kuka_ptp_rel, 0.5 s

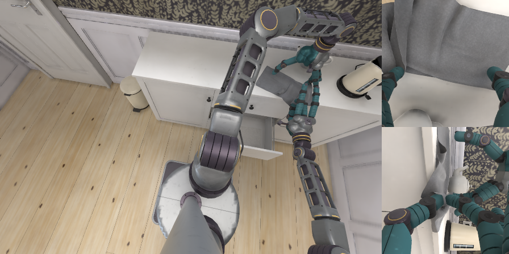R joints -3 106 54 80 96 10 162, 515 680 888, 2 99 -13, 0 13 99, 0, tips 0 -16 230, 37 142 224, 0 11 232, -37 124 232. L joints -95 -52 -112 70 -67 81 -33, 480 859 916, -4 1 -100, -98 19 4, 190, tips 0 110 232, 37 -159 211, 0 -108 235, -37 -164 207. Torso joints 58. Camera -35 63 1735, -8 36 -93, 98 19 0

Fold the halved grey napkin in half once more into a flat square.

R: PTP_REL {A1 -0.17, A2 -0.26, A3 -0.35, A4 0.02, A5 0.30, A6 0.34, A7 0.07}
L: PTP_REL {A1 3.31, A2 1.17, A3 0.76, A4 2.64, A5 2.51, A6 -3.73, A7 -0.08}
